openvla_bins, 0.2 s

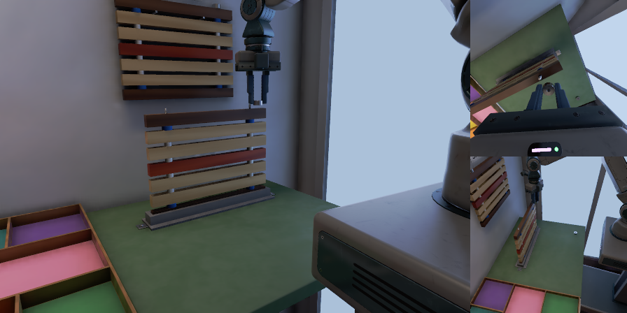R 60 -152 825, 1 98 21, 98 -5 18, 24. Base. Camera 315, -1 -98 -21

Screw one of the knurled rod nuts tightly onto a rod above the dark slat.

117 118 135 127 107 123 45 128 128 128
